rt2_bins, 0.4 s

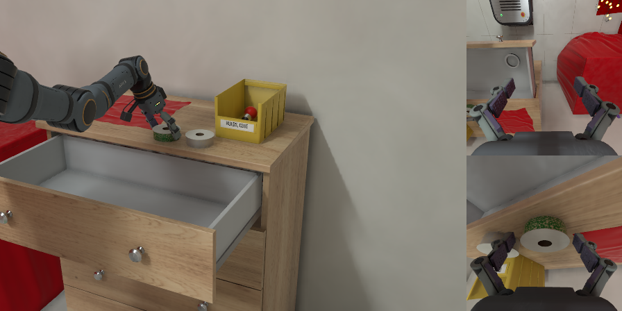R 747 -150 967, 39 -19 -90, 42 91 -1, 104. L 402 338 1184, 0 0 -100, 0 100 0, 106. Camera -483 -883 1512, 85 35 -40, 39 -92 2

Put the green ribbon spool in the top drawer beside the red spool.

0 128 128 128 128 128 128 69 128 128 128 128 128 128 0
